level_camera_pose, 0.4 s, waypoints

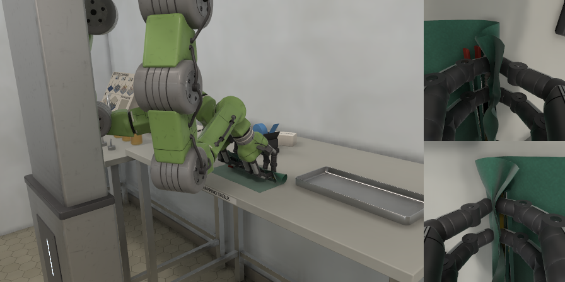R 154 414 1116, 46 81 36, -66 58 -48, 0, tips 18 -8 145, 18 8 145, -18 9 144, -18 -8 144. L 72 410 1225, 46 81 36, 66 -58 47, 0, tips 18 7 145, 18 -9 145, -18 -9 145, -18 8 145. Base. Camera 1321, -1 27 96, 100 4 0
R538603529546581536434558452000t500500500i500500500m500500500r500500500 L518602556546581536566442547000t500500500i500500500m500500500r500500500 B500500500

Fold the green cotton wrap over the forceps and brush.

R538603528547580537435560453000t500503499i500497499m500499500r500501499 L517602555547580537565440547000t500498499i500502499m500503499r500497499
